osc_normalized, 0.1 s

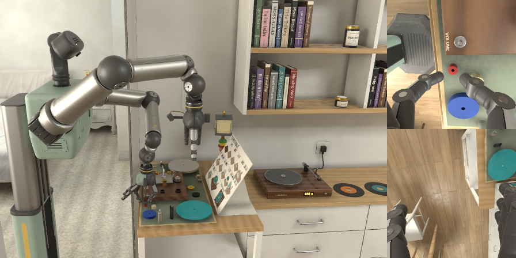R 571 -199 453, 0 0 -100, 0 100 0, 126, tips 0 -75 145, 23 74 147, 0 74 147, -23 74 147. L 357 150 48, -6 0 -100, 100 -2 -6, 22, tips 0 21 145, 23 -102 129, 0 -19 147, -23 -102 129. Base. Camera 519 -1475 954, 4 95 -32, 100 -3 2

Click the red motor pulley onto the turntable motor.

[0.000, 0.000, 0.000, 0.000, 0.000, 0.000, -1.00, 0.000, 0.000, 0.000, 0.000, 0.000, 0.000, 0.000, 0.000, 0.000, 0.000, 0.000, 0.000, -0.001, -0.001, -0.025, 0.000, 0.000, 0.000, 0.65, 0.000, 0.000, 0.000, 0.000, 0.000, 0.000, 0.000, 0.000, 0.000, 0.000, 0.000, 0.000, 0.000, 0.000, 0.000]
